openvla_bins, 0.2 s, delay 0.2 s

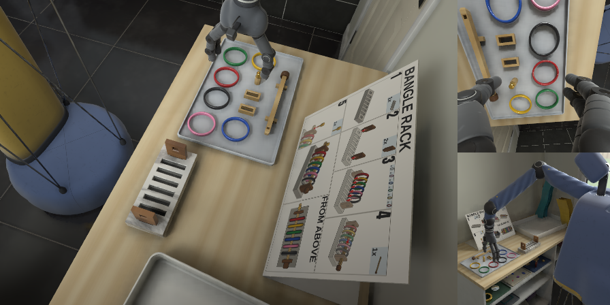R 27 -238 829, -6 49 87, -89 -42 18, 124, tips 0 -75 177, 15 71 178, -15 72 178. Base. Camera 678, 6 -50 -86

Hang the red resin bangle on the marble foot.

127 130 130 128 128 128 159 128 133 128 128 122 128 128 122 128 128 128 128
